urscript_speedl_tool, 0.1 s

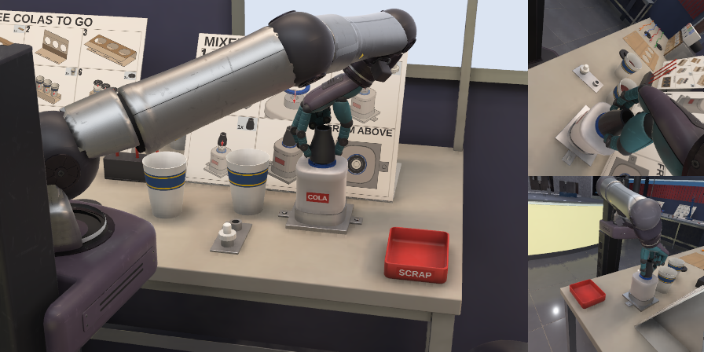R 104 585 1428, 0 100 0, -100 0 3, 38, tips 14 20 124, 24 73 126, 6 73 125, -10 42 56, -22 42 51. Base. Camera 724, 0 41 91, 100 0 0

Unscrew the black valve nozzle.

speedl(in_tool([0.000, 0.000, 0.000, 0.00, 0.00, 0.00]), a=5)
rq_move(195)
set_thumb([0.000, 0.000, 0.000])
set_index([0.000, 0.000, 0.000])
set_middle([0.000, 0.000, 0.000])
set_ring([0.000, 0.000, 0.000])
set_little([0.000, 0.000, 0.000])
set_base([0.000, 0.000, 0.00])
